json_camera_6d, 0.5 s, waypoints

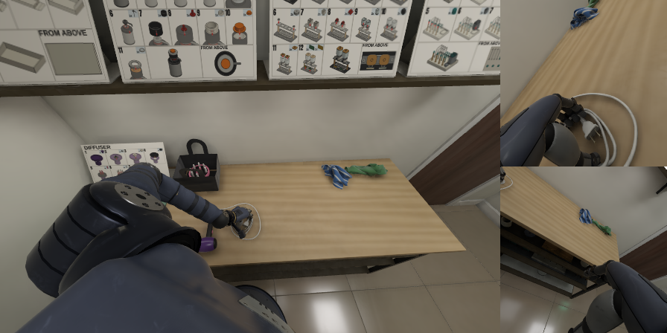R 543 492 318, 0 66 75, 13 -75 65, 96, tips 15 -12 123, 21 106 124, 4 106 125, -13 107 122, -28 104 102. L -30 290 850, 5 69 72, -66 57 -49, 60, tips 15 -11 125, 21 -86 125, 4 -86 125, -12 -84 122, -27 -84 111. Base. Head 37 49. Camera 846, 0 -66 -75
{"right": {"position": [0.543, 0.492, 0.318], "rotation": [-0.992, -0.092, 0.085, 0.125, -0.745, 0.655], "gripper": 0.096, "thumb": [0.015, -0.012, 0.123], "index": [0.021, 0.106, 0.124], "middle": [0.004, 0.106, 0.125], "ring": [-0.013, 0.107, 0.122], "little": [-0.028, 0.104, 0.102]}, "left": {"position": [-0.030, 0.290, 0.850], "rotation": [0.750, 0.452, -0.483, -0.659, 0.568, -0.493], "gripper": 0.060, "thumb": [0.015, -0.011, 0.125], "index": [0.021, -0.086, 0.125], "middle": [0.004, -0.086, 0.125], "ring": [-0.012, -0.084, 0.122], "little": [-0.027, -0.084, 0.111]}, "base": [0.000, 0.000, 0.000], "head": [0.650, 0.851]}

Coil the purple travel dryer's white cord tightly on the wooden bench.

{"right": {"position": [0.543, 0.491, 0.318], "rotation": [-0.992, -0.092, 0.085, 0.125, -0.745, 0.655], "gripper": 0.096, "thumb": [0.015, -0.012, 0.123], "index": [0.021, 0.106, 0.124], "middle": [0.004, 0.106, 0.125], "ring": [-0.013, 0.107, 0.122], "little": [-0.028, 0.104, 0.102]}, "left": {"position": [-0.034, 0.285, 0.856], "rotation": [0.452, 0.624, -0.638, -0.892, 0.343, -0.295], "gripper": 0.046, "thumb": [0.016, -0.019, 0.124], "index": [0.021, -0.078, 0.125], "middle": [0.004, -0.080, 0.125], "ring": [-0.012, -0.076, 0.122], "little": [-0.028, -0.077, 0.109]}, "base": [0.000, 0.000, 0.000], "head": [0.650, 0.850]}
